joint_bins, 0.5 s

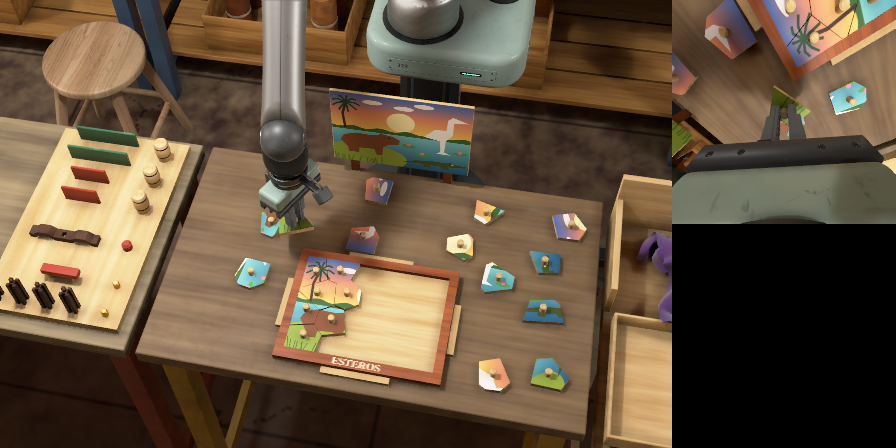R joints 38 44 29 103 -31 41 -56, 538 -149 65, 0 0 -100, 90 -44 0, 11. Torso joints 588. Base. Camera 1502 222 1480, -55 -17 -81, -22 97 -5

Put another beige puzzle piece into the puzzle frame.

87 153 120 68 141 157 168 20 128 128 128 128
